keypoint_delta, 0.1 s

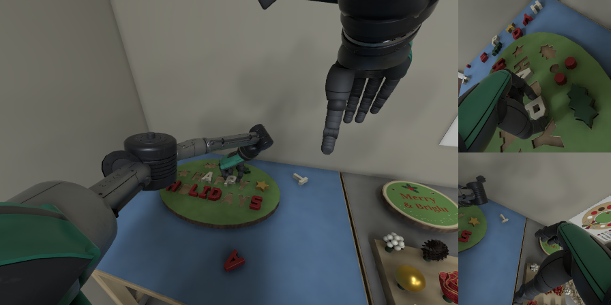R 157 140 271, 0 100 0, 55 0 84, 96, tips 15 -12 123, 21 106 124, 4 106 125, -13 107 122, -28 104 102. L -13 485 566, -1 100 -1, 95 0 -30, 21, tips 14 -22 124, 15 -71 126, 6 -45 63, -10 -42 56, -22 -42 51. Base. Head 33 29. Camera 521, -2 55 84, 100 5 0

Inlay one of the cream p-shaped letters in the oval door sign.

R500500500 L500500500507501498494501502t500505500i500495500m500501504r500501503l501501502 B500500500
